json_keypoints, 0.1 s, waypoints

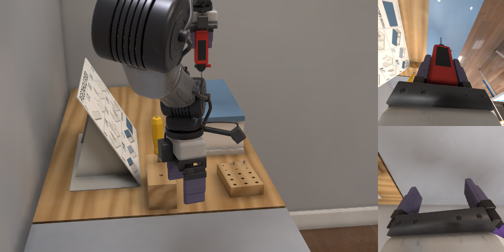R -20 -290 998, 0 0 -100, 72 -69 0, 94. L -345 410 1097, -1 1 -100, 83 56 0, 42. Base. Camera 439 -1121 1477, -45 82 -36, 88 47 -1
{"right": {"points": [-20.9, -289.9, 1117.7, -61.4, -250.2, 997.5, 20.6, -329.4, 997.8]}, "left": {"points": [-342.9, 408.5, 1216.8, -319.0, 427.6, 1096.7, -370.1, 392.8, 1097.0]}, "base": [0.0, 0.0, 0.000]}

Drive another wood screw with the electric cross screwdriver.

{"right": {"points": [-20.8, -290.0, 1117.0, -61.4, -250.3, 996.8, 20.7, -329.4, 997.1]}, "left": {"points": [-317.3, 383.2, 1217.4, -296.1, 397.8, 1097.3, -339.2, 368.7, 1097.5]}, "base": [0.0, 0.0, -0.001]}
